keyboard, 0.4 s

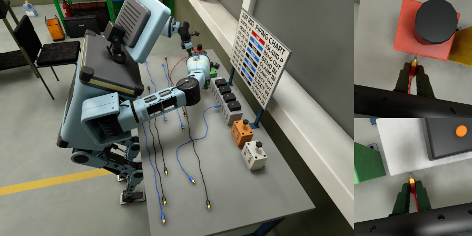R 176 810 1001, 26 96 6, 21 0 -98, 14. L 99 812 1348, 25 97 6, 22 0 -98, 14. Base. Camera 861, 0 74 67, 100 0 0

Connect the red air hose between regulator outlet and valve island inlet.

R> d3 f1 s1 x14 L> d3 w1 x14
